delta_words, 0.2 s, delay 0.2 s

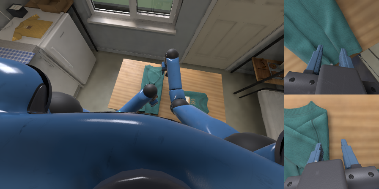R 197 716 474, 6 99 10, 100 -6 -3, 44. L 65 717 217, 10 100 2, 53 -3 -85, 40. Base. Camera 1620, 0 93 36, 100 0 0

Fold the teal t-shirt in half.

R away 10 tipnear 1 ccw 13 L left 22 up 2 away 51 tipaway 3 cw 7 tipleft 2 open 4 B500500500
